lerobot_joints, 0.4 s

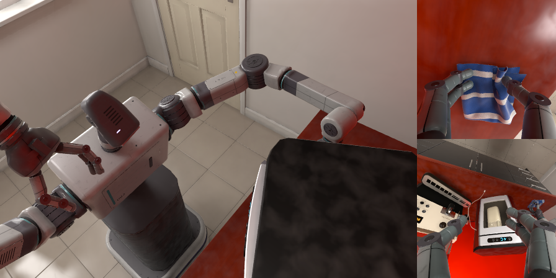R joints 167 45 -63 107 135 -115 -24, 340 -161 1362, 47 17 -87, -34 94 0, 69, tips 0 -44 146, 12 43 146, -12 43 147. L joints 131 67 -108 78 -82 94 -153, 624 463 929, 1 0 -100, -96 -29 -2, 50, tips 0 36 146, 12 -31 147, -12 -31 147. Torso joints 127. Camera 763 -191 1868, -46 42 -78, 75 65 -9
{"right_j1.pos": 167.2, "right_j2.pos": 45.5, "right_j3.pos": -63.4, "right_j4.pos": 107.4, "right_j5.pos": 135.1, "right_j6.pos": -115.1, "right_j7.pos": -24.5, "right_grip.pos": 55, "right_thumb_x.pos": 0.0, "right_thumb_y.pos": -43.7, "right_thumb_z.pos": 145.6, "right_index_x.pos": 11.5, "right_index_y.pos": 42.7, "right_index_z.pos": 146.3, "right_middle_x.pos": -11.5, "right_middle_y.pos": 42.6, "right_middle_z.pos": 146.6, "left_j1.pos": 130.6, "left_j2.pos": 66.8, "left_j3.pos": -108.3, "left_j4.pos": 77.8, "left_j5.pos": -82.3, "left_j6.pos": 94.5, "left_j7.pos": -153.4, "left_grip.pos": 40, "left_thumb_x.pos": 0.0, "left_thumb_y.pos": 35.9, "left_thumb_z.pos": 145.9, "left_index_x.pos": 11.5, "left_index_y.pos": -31.1, "left_index_z.pos": 146.6, "left_middle_x.pos": -11.5, "left_middle_y.pos": -31.5, "left_middle_z.pos": 146.6, "t1.pos": 126.8}

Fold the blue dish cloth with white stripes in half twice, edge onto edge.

{"right_j1.pos": 167.3, "right_j2.pos": 45.4, "right_j3.pos": -63.4, "right_j4.pos": 107.4, "right_j5.pos": 135.1, "right_j6.pos": -115.1, "right_j7.pos": -24.5, "right_grip.pos": 55, "right_thumb_x.pos": 0.0, "right_thumb_y.pos": -43.9, "right_thumb_z.pos": 145.6, "right_index_x.pos": 11.5, "right_index_y.pos": 42.6, "right_index_z.pos": 146.3, "right_middle_x.pos": -11.5, "right_middle_y.pos": 42.9, "right_middle_z.pos": 146.6, "left_j1.pos": 130.6, "left_j2.pos": 67.0, "left_j3.pos": -108.4, "left_j4.pos": 78.0, "left_j5.pos": -82.3, "left_j6.pos": 94.3, "left_j7.pos": -153.4, "left_grip.pos": 47, "left_thumb_x.pos": 0.0, "left_thumb_y.pos": 45.7, "left_thumb_z.pos": 145.8, "left_index_x.pos": 11.5, "left_index_y.pos": -31.1, "left_index_z.pos": 146.7, "left_middle_x.pos": -11.5, "left_middle_y.pos": -31.2, "left_middle_z.pos": 146.6, "t1.pos": 126.7}
